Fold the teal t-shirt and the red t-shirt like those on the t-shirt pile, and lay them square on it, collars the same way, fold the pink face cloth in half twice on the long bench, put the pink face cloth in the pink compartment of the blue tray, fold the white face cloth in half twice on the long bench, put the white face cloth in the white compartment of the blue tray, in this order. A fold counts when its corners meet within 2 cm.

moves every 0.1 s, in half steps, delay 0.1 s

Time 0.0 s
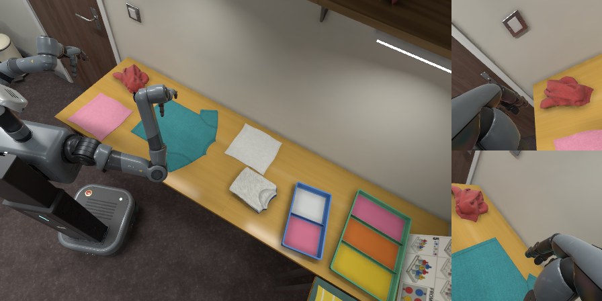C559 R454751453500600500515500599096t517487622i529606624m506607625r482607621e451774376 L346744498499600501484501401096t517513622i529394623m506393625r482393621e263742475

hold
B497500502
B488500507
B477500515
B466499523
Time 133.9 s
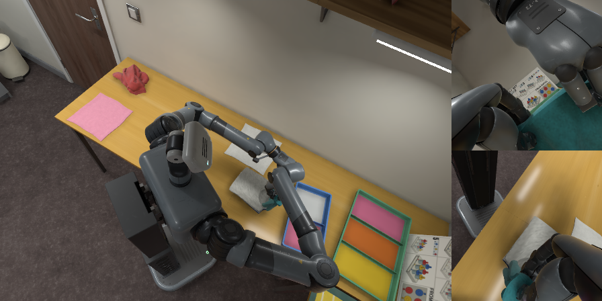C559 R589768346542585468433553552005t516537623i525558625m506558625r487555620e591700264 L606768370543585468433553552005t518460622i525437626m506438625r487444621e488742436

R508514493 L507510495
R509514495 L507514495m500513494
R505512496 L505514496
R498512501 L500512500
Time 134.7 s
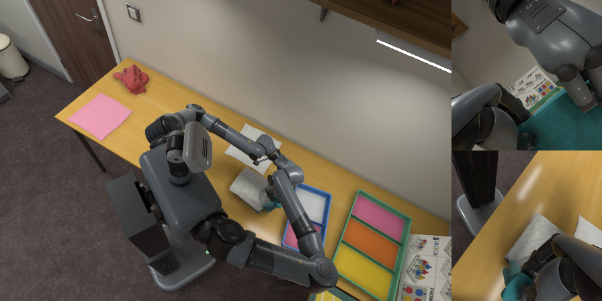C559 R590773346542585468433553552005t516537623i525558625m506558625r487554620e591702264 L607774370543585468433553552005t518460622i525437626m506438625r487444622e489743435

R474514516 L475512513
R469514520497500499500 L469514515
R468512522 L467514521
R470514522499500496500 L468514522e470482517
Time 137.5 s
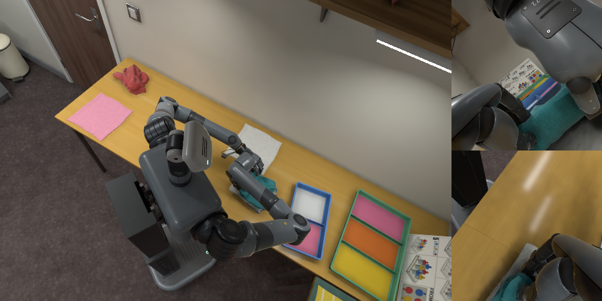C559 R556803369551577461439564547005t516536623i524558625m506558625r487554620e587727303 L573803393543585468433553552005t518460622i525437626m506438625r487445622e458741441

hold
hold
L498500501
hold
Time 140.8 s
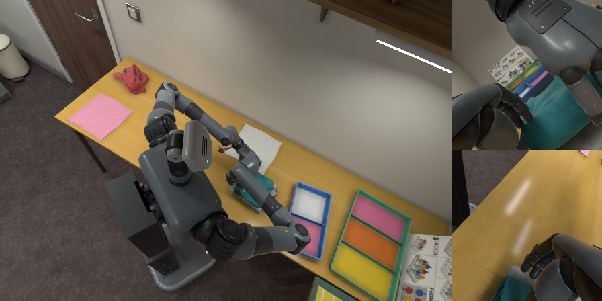C559 R549802374532591476427541555041t517518623i526575625m506575625r485575621e588730295 L566802398530593478427537557040t517482623i526425625m506424624r485425621e459726448

R508486493518500525500 L506486493519500523500
R510486492520500527500t500499500i500501500m500501500r500501500 L508486493520500525500t500501500i500499500m500499500r500499500
R510488492520500525500 L511486494520500525500
R510488492520500525500t500498500i500502500m500503500r500502500 L511488494519500523500t500503500i500497500m500497500r500497500
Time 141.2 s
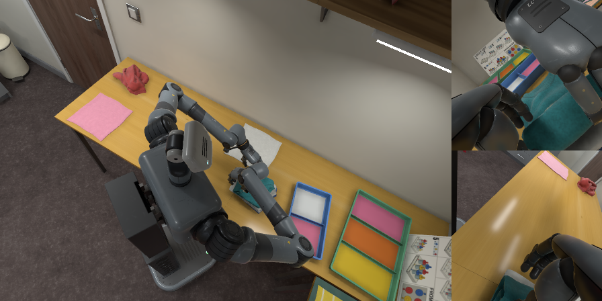C559 R550799373515598489422519559041t517518623i526575625m506576625r485576621e588729285 L567800397513599491422516561041t517482623i526425625m506424624r485424621e463727448

R512488491518500525500t500497500i500503500m500503500r500503500 L510488492516498522500t500503500i500497500r500497500
R514488491517500524500 L509488490516498520500t500503500i500497500m500498500r500497500
R515488488516500522500t500495500i501505500m500505500r500505500 L510490488515500518500t500505500i500495500m500495500r500495500
R513490489516498522500t500498500i500502500m500502500r500502500 L513492489513500519500t500503500i500498500m500498500r500498500
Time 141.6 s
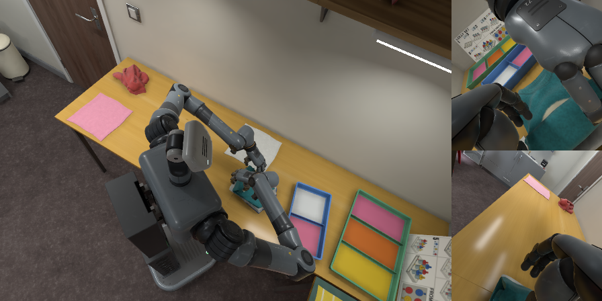C559 R552797372498600503420497560047t517515623i526578625m506579625r485579621e587729274 L568797396498600503421496561047t517485623i526421625m506421624r485421621e471727448

R512492491516498520500t500493500i501506500m500506500r499506500 L511492490513498517500t500506500i501494500m500494500r499494500
R512494491513500519500t500498500i500502500m500502500r500502500 L509492490512498515500t500502500i500498500m500498500r500498500
R511496494509500514500t500494500i501506500m500506500r499506500 L505494492508500510500t500506500i501494500m500494500r499494500
R507498495506498511500t500498500i500502500m500502500r500502500 L504494494505500507500t500502500i500499500m500498500r500499500
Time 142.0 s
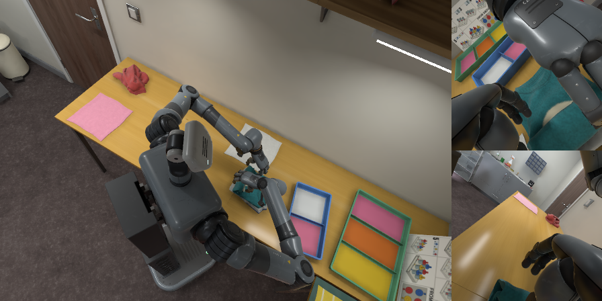C559 R554795370483598513422479558057t517510624i527583625m506584625r484584621e585730267 L570796394486598512421482559057t517490623i527416625m506416624r484416621e481726446

R503504497t500496500i500504500m500504500r500504500 L501502497504500505500t500504500i500496500m500496500r500496500
R502510499501500504500e500502500 L502510499i500498500r500498500
R500518500 L499518498
R501522502 L499522498
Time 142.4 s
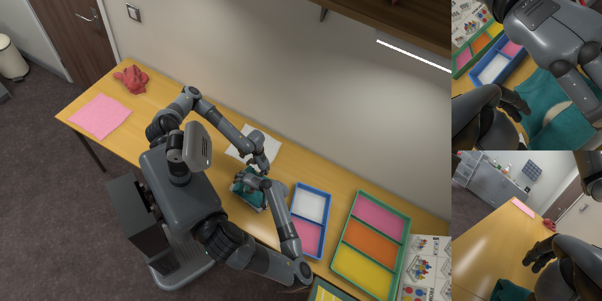C559 R554796370479597516422474557065t517506624i527587625m506588625r484588621e585731266 L571797394483598514422478558065t517494623i527413625m506412624r484412621e484726446

R496522501 L500524500
R496520499 L498522501500500500500
R496518499 L496518501
R496514501 L495512504
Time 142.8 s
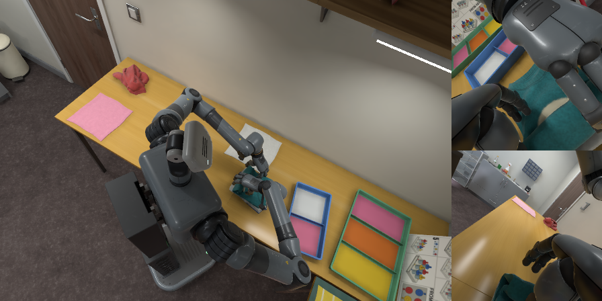C559 R554801370479597516422474557065t517506624i527588625m506588625r484588621e584733267 L570802394483598514422478559066t517494623i527412625m506412624r484412621e484729445

R493508505 L493508505
R491504505 L490504508
R488502509 L486502509
R486500509 L486498509e488488509
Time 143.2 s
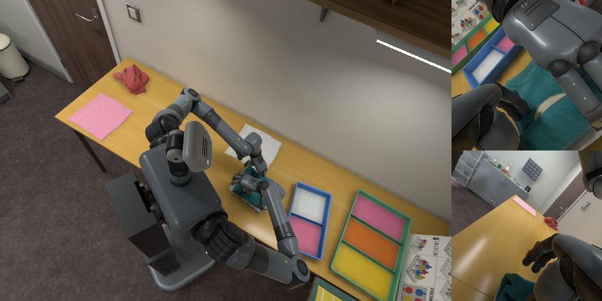C559 R552803371479597515422474557065t517506624i527588625m506588625r484588621e583734268 L568803395483598514422478559066t517494623i527412625m506412624r484412621e483729445

R486496509 L486496509
R486494509 L486494509
R486492509 L486494509
R488488507 L486490509
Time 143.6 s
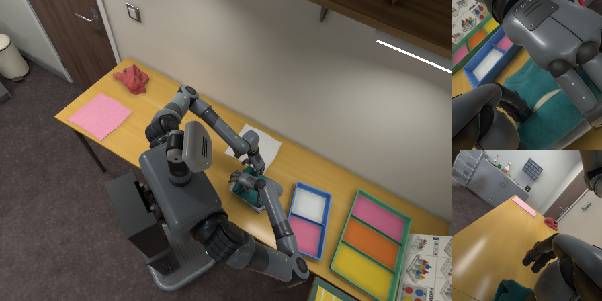C559 R549802373479597515422474557066t517506624i527588625m506588625r484588621e584735270 L566803397483598514422478559066t517494623i527412625m506412624r484412621e480727446

R488488507 L486488509
R486488509 L486486507
R486488509 L488486509
R486488509 L489488510
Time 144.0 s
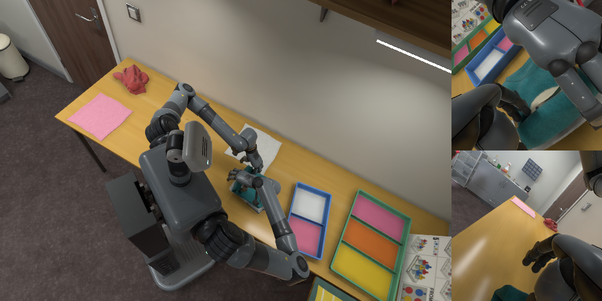C559 R547799375479597516422474557066t517506624i527588625m506588625r484588621e584735271 L563800399483598514422478558066t517494623i527412625m506412624r484412621e477725448

R486490509 L487492511
R485492512 L484496510
R484496514 L481500511
R482500515e504500516 L478502515
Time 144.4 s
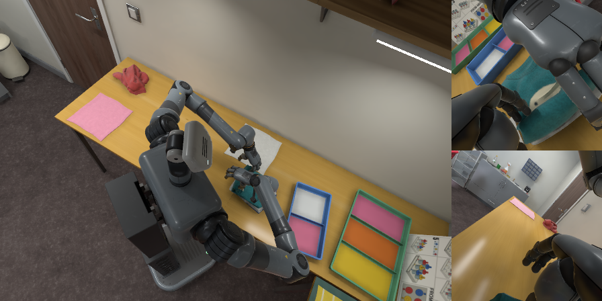C559 R544797377479597515422474557066t517506624i527588625m506588625r484588621e584735273 L560798401483598514422478558066t517494623i527412625m506412624r484412621e473723449

R480502516 L478502516
R480502516 L480502516
R480506514 L480504514
R480510514 L480508514
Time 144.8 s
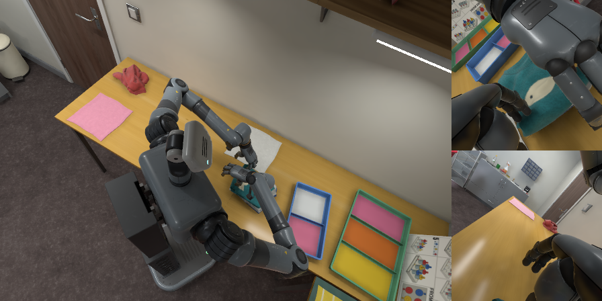C559 R539798381479597515422474557066t517506624i527588625m506588625r484588621e585736276 L555799405483598514422478558066t517494623i527412625m506412624r484412621e469721450

R481508511 L481506513
R483502511 L483502513
R486492507 L485494512
R488484509 L486484509
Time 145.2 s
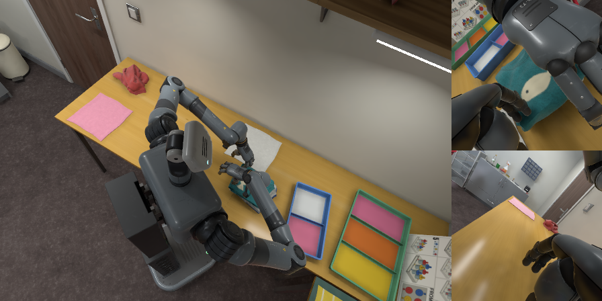C559 R536799383479597515422474557066t517506624i527588625m506588625r484588621e584738279 L551800407483598514422478558066t517494623i527412625m506412624r484412621e464719451

R490476508 L489476506
R491470505 L493470505
R494466502 L495468504
R496466501 L496466501
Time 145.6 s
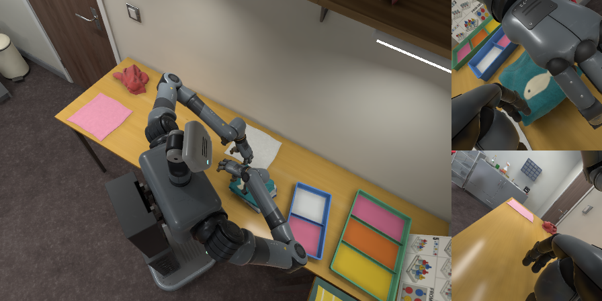C559 R533794384479597515422474557066t517506624i527588625m506588625r484588621e585737281 L549794409483598514422478558066t517494623i527412625m506412624r484412621e461716452

R498464501 L498464501
R498466501 L500464500
R500472500 L500472500
R501480502 L500480500
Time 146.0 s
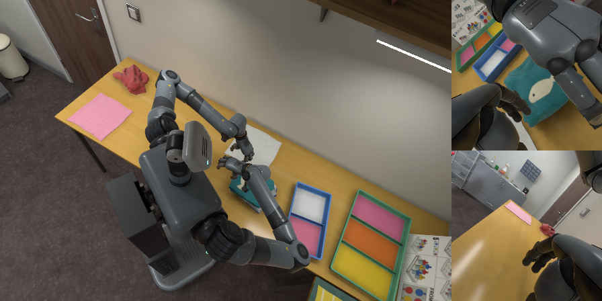C559 R533786385479597516422474557066t517506624i527588625m506588625r484588621e586734280 L549787409483598514422478558066t517494623i527412625m506412624r484412621e460711452

R499490503 L500490500
hold
hold
hold
hold
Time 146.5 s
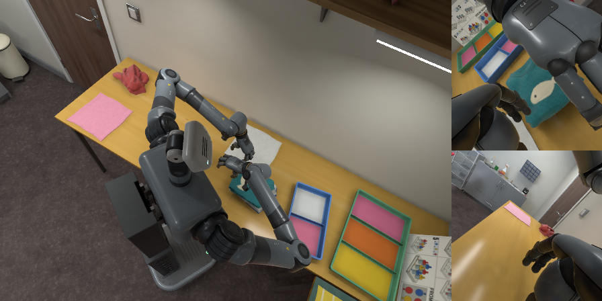C559 R533784385479597516422474557066t517506624i527588625m506588625r484588621e587733281 L549785409483598514422478559066t517494623i527412625m506412624r484412621e460710453

B500500503
B500500508
B500500515
R500500500 B500500521
B500500526
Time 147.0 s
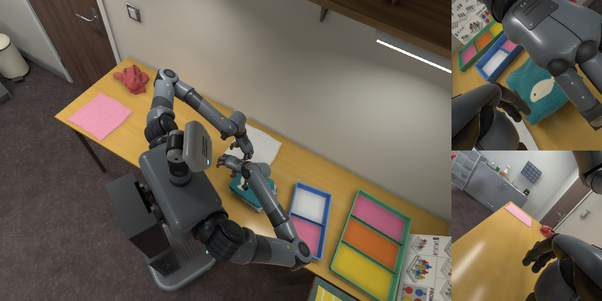C559 R532785386479597515421474556066t517506624i527588625m506588625r484588621e587733283 L547785410483598513421478557066t517494623i527412625m506412624r484412621e457710452

B500500531
R498500501 L498498501 B500500536
B500500541
L498500501 B500500546
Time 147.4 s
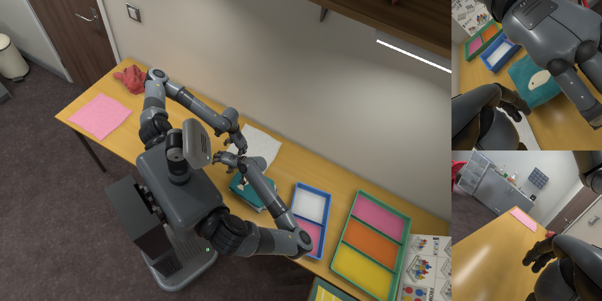C559 R526785391478597513417474549066t517506624i527588625m506588625r484588621e590733293 L539785417481598512416478550066t517494623i527412625m506412624r484412621e446710450

B500500551
B500500555
B500500559
B500500563
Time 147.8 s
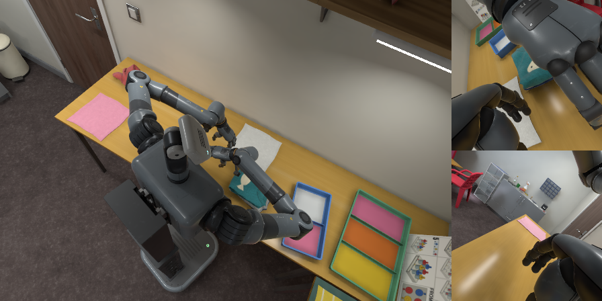C559 R515785398476597510410474536066t517506624i527588625m506588625r484588621e593733311 L524785425480598509410478537066t517494623i527412625m506412624r484412621e427710444

B500500568
B500500571
B500500574
R498500501500498500500 B500500577
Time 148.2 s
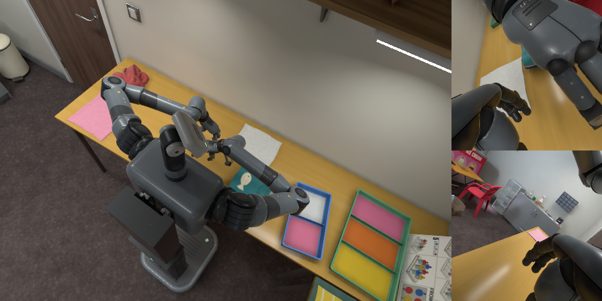C559 R499785404474597505405474517066t517506624i527588625m506588625r484588621e593733334 L503785433479598505404478518066t517494623i527412625m506412624r484412621e404710433

B500500581
L497500499 B500500583
B500500584
B500500586
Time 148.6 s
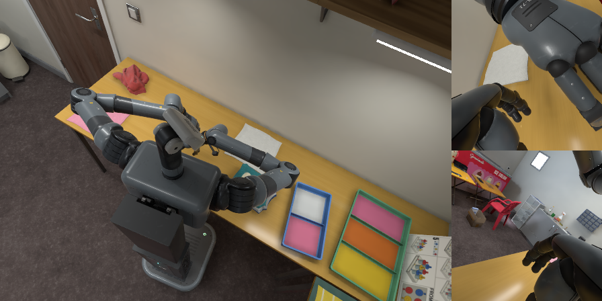C559 R479785408474597498404474494066t517506624i527588625m506588625r484588621e587733362 L476785436478598500403478495066t517494623i527412625m506412624r484412621e380710413

B500500587
B500500588
B500500588
B500500588
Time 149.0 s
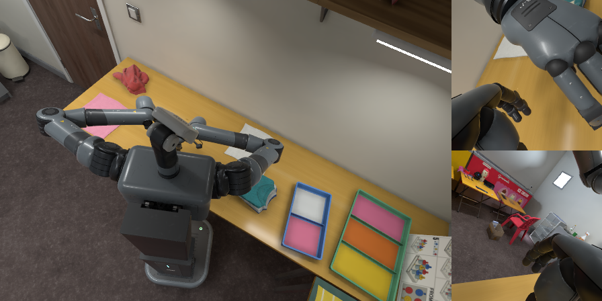C559 R457785406475597492408474469066t517506624i527588625m506588625r484588621e573733389 L447785433479598494407478471066t517494623i527412625m506412624r484412621e360710386

B500500588
B500500587
B500500586
B500500585
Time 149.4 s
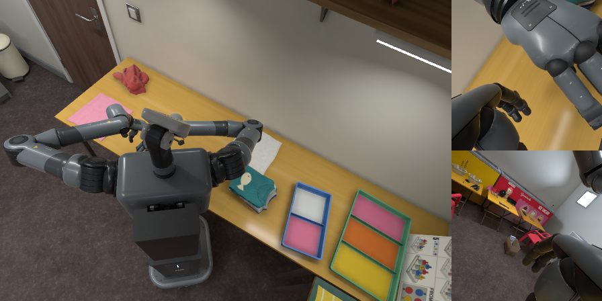C559 R436785399478597486419474447066t517506624i527588625m506588625r484588621e553733412 L419785422481598489418478448066t517494623i527412625m506412624r484412621e347710354

B500500583
B500500580
B500500577
R502498499 B500500575
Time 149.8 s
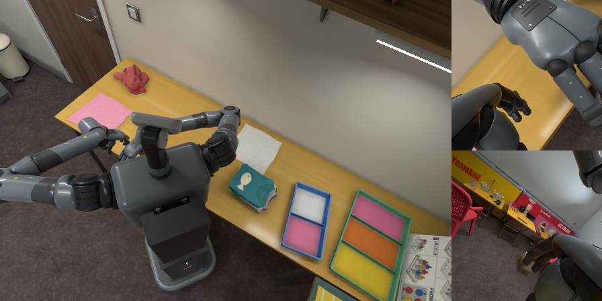C559 R419785387482597481435474429066t517506624i527588625m506588625r484588621e528733429 L396785405485598485433478429066t517494623i527412625m506412624r484412621e344710322

B500500572
B500500568
B500500563
L501498502 B500500559
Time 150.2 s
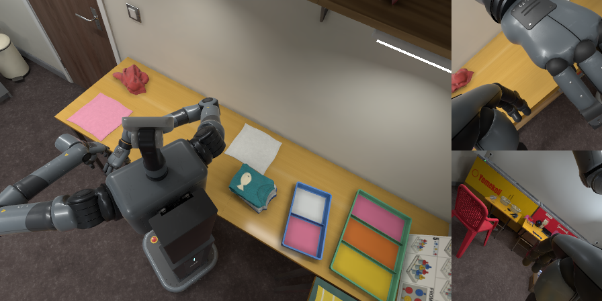C559 R406784374487597478452474416066t517506624i527588625m506588625r484588621e504733438 L381785387488598482450478416066t517494623i527412625m506412624r484412621e347710294

B500500555
B500500551
B500500546
B500500541
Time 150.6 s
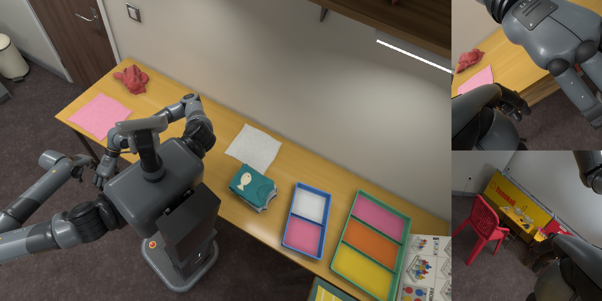C559 R399784362491597476466474410066t517506624i527588625m506588625r484588621e485733441 L371785370491598480464478409066t517494623i527412625m506412624r484412621e353710273

B500500536
R501500502 L503500501 B500500530
B500500524
B500500519
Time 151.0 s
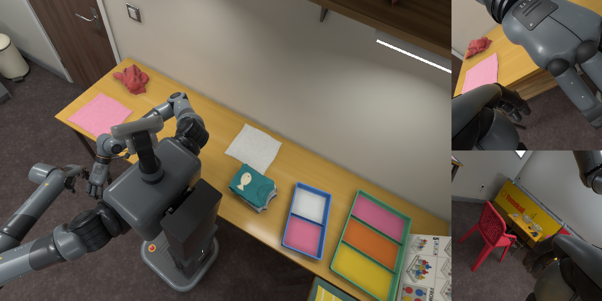C559 R395784353494597475476474406066t517506624i527588625m506588625r484588621e471733442 L366785358494598479475478406066t517494623i527412625m506412624r484412621e359710260

L501500502 B500500514
R501500502500502500500 B500500508
B501500503
B508500500
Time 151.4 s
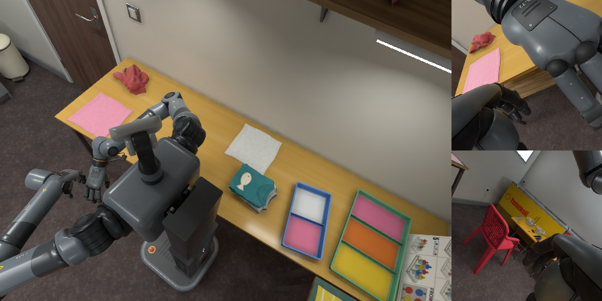C559 R393784350495597475480474405066t517506624i527588625m506588625r484588621e466733441 L365785354495598479479478405066t517494623i527412625m506412624r484412621e362710255

B518500500
B530500499
R493504505 B541500500
B550500500
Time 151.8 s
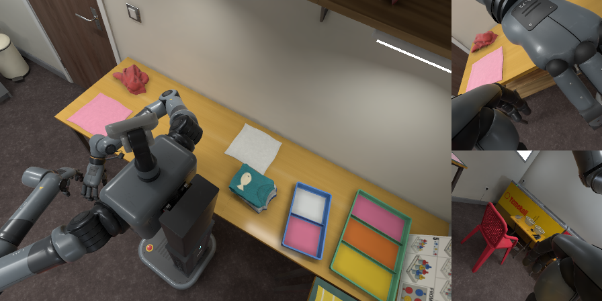C559 R389784353494597475480474405066t517506624i527588625m506588625r484588621e460733445 L360785357494598479479478405066t517494623i527412625m506412624r484412621e356710259

B557500500
B562500500
B565500501
B565500501
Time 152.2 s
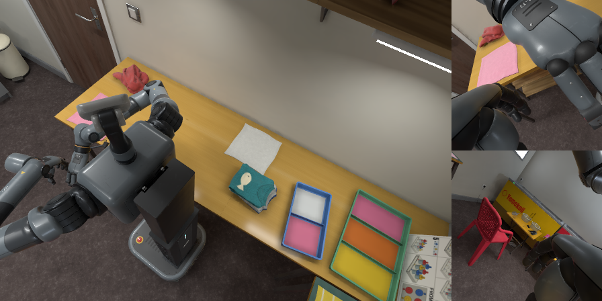C559 R368785367494597475480474406066t517506624i527588625m506588625r484588621e441733459 L340785371495598479479478405066t517494623i527412625m506412624r484412621e337710272

B564500501
B561500500
B555500500
B547500501
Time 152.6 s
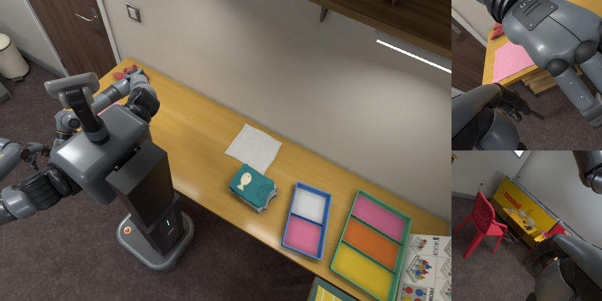C559 R345785382495597475480474406066t517506624i527588625m506588625r484588621e418733474 L317785386495598479479478405066t517494623i527412625m506412624r484412621e314710287

B538500501
B528500500
B516500500
B506500499
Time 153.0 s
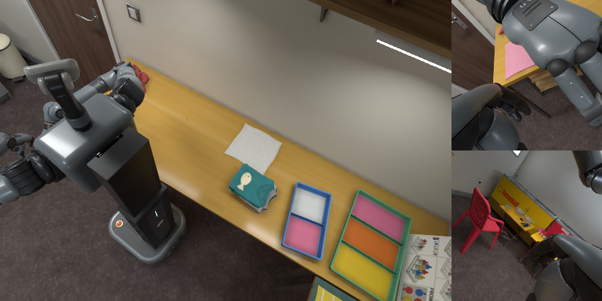C559 R331785392495597474480474406066t517506624i527588625m506588625r484588621e404733484 L302786396495598479479478405066t517494623i527412625m506412624r484412621e300710297

R505496496501500502500 B500500495
B499500487
R502500499 B500500478
R499502504 L499502504 B500500470
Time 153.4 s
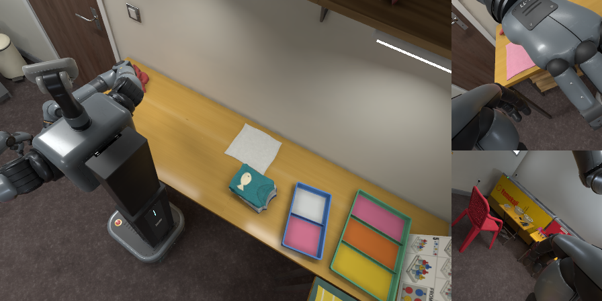C559 R331784393494597475479474406066t517506624i527588625m506588625r484588621e404733485 L302785398494598479478478405066t517494623i527412625m506412624r484412621e298710299

B500500463
B500500456
B500500450
L502498499 B500500445
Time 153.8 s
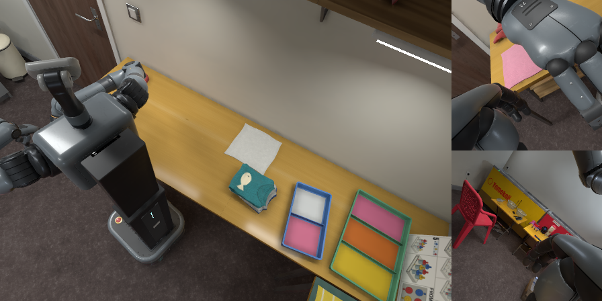C559 R334785402491597476469474408066t517506624i527588625m506588625r484588621e417733485 L306785410492598479468478408066t517494623i527412625m506412624r484412621e292710312

B500500439
R501500502 B500500434
L501500502 B500500429
B500500425
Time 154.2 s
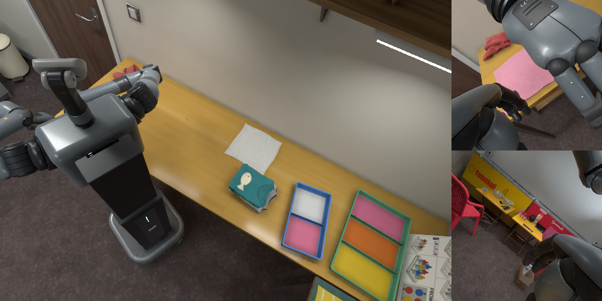C559 R342785415487597478454474415066t517506624i527588625m506588625r484588621e438733482 L315785428489598481452478415066t517494623i527412625m506412624r484412621e284710334

B500500421
B500500418
B500500416
L503500501 B500500415
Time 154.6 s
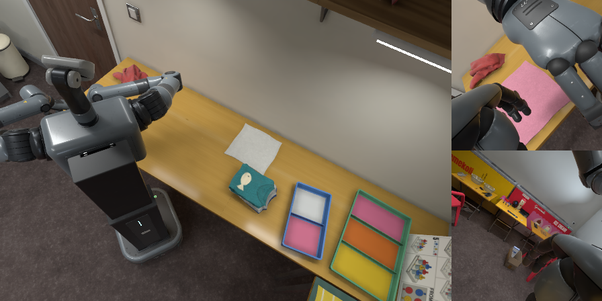C559 R355784430482597481435474428066t517506624i527588625m506588625r484588621e464733473 L332785448485598484434478428066t517494623i527412625m506412624r484412621e280710364

B500500414
B500500414
B500500414
B500500416
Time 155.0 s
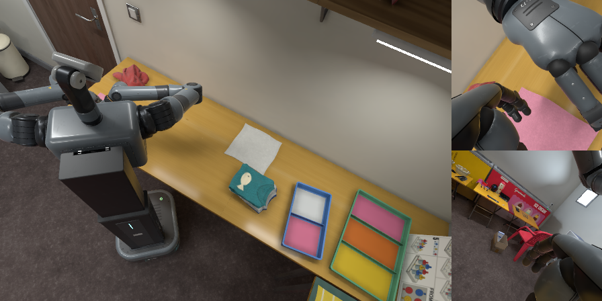C559 R373785442478597486419474447066t517506624i527588625m506588625r484588621e489733456 L356785465481598489418478447066t517494623i527412625m506412624r484412621e284710397

B500500419
B500500422
B500500425
B500500429
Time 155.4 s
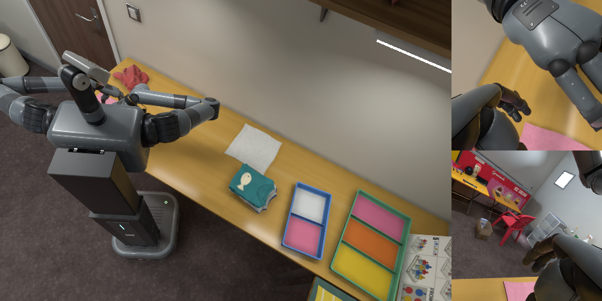C559 R393784449475597492409474468066t517506624i527588625m506588625r484588621e509733434 L382785476479598493408478468066t517494623i527412625m506412624r484412621e295710427

B500500434
L497500499 B500500440
B500500446
B500500453
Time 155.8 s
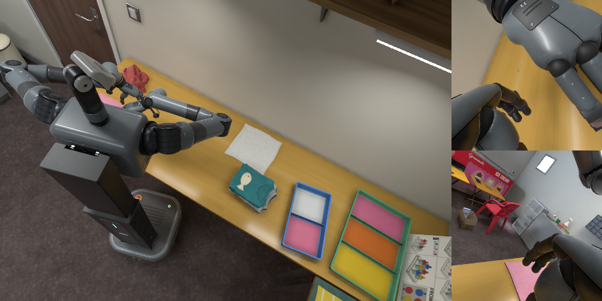C559 R410784451474597497404474487066t517506624i527588625m506588625r484588621e521733414 L404785479478598498403478487066t517494623i527412625m506412624r484412621e310710448

B500500459
R498500501 B500500466
L498498501 B500500473
B500500481
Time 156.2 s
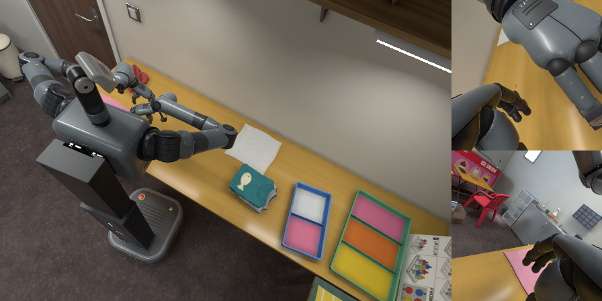C559 R420784451474597500403474499066t517506624i527588625m506588625r484588621e526733399 L418785479478598501402478500066t517494623i527412625m506412624r484412621e321710461

L498500501 B500500488
R497500499
hold
hold
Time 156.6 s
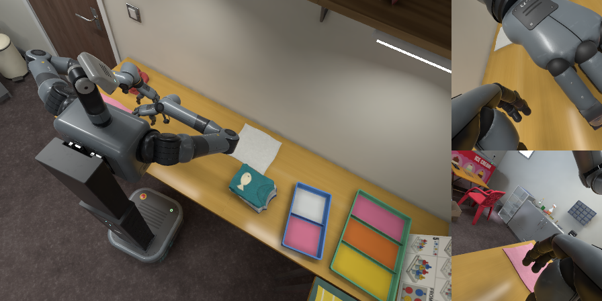C559 R424785450474597501403474503066t517506624i527588625m506588625r484588621e527733395 L423785479478598502403478504066t517494623i527412625m506412624r484412621e325710464

hold
hold
R502500499500502500500 L496498506500496500500
R504500501500506500500t500501500r500499500 L488496513499492498500
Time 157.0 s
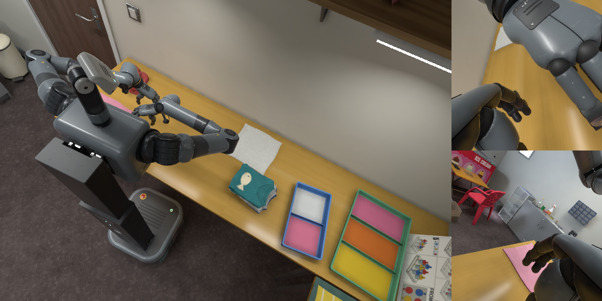C559 R423785450474597501403474503066t517506624i527588625m506588625r484588621e527733395 L423785479478598501402478503066t517494623i527412625m506412624r484412621e325710464

R506500500499512498500i500499500m500499500 L475494524501488496500
R507498502501516496500t500502500i500498500m500498500r500498500 L464492535502482493500
R511498500501520496500t500505500 L453492545502476493500
R513496500499524496500t500502500m500498500r500498500 L445494552501474491500
